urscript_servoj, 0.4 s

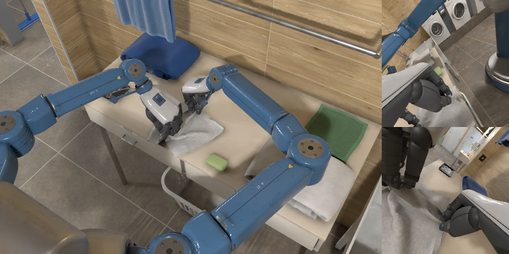R joints 81 65 -85 89 100 -52 -23, 790 -420 903, 0 0 -100, 74 67 0, 0, tips 20 57 178, 29 75 179, 5 72 179, -17 70 173, -39 73 155. L joints 93 -5 -94 60 -50 77 104, 649 -277 962, 0 0 -100, 72 70 0, 0, tips 20 -55 177, 31 -73 179, 5 -72 178, -18 -70 173, -39 -73 155. Torso joints 310. Camera -199 -312 2051, 62 -5 -79, -16 -98 -7
servoj([1.4222, 1.1341, -1.4837, 1.5613, 1.7408, -0.9069, -0.4008]) # right
rq_move(255) # right
set_thumb([0.020, 0.057, 0.178]) # right
set_index([0.029, 0.075, 0.179]) # right
set_middle([0.005, 0.072, 0.179]) # right
set_ring([-0.017, 0.070, 0.173]) # right
set_little([-0.039, 0.073, 0.155]) # right
servoj([1.6175, -0.0953, -1.6395, 1.0435, -0.8745, 1.3364, 1.8171]) # left
rq_move(255) # left
set_thumb([0.020, -0.055, 0.177]) # left
set_index([0.031, -0.073, 0.179]) # left
set_middle([0.005, -0.072, 0.178]) # left
set_ring([-0.018, -0.070, 0.173]) # left
set_little([-0.039, -0.073, 0.155]) # left
set_torso([0.310])

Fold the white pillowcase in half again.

servoj([1.4289, 1.1644, -1.4113, 1.5642, 1.8157, -0.9132, -0.4615]) # right
set_thumb([0.024, 0.090, 0.164]) # right
set_index([0.029, 0.058, 0.172]) # right
set_middle([0.006, 0.062, 0.174]) # right
servoj([1.6302, -0.0829, -1.6085, 1.0347, -0.8439, 1.3648, 1.8126]) # left
set_thumb([0.024, -0.086, 0.165]) # left
set_index([0.028, -0.054, 0.171]) # left
set_middle([0.006, -0.064, 0.174]) # left
set_ring([-0.018, -0.071, 0.173]) # left
